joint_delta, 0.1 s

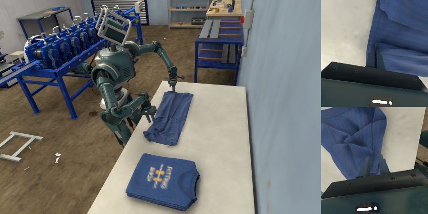R joints 61 54 -95 133 -133 81 -6, 319 -180 865, 19 -1 -98, -98 1 -19, 24. L joints 69 66 -100 110 -110 66 48, 376 309 830, 1 -1 -100, -2 -100 1, 3. Torso joints 445. Base. Camera 751 -1270 1817, -25 77 -58, 96 26 -7

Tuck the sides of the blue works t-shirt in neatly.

R515501512506541518492503 L500500500500500500500497
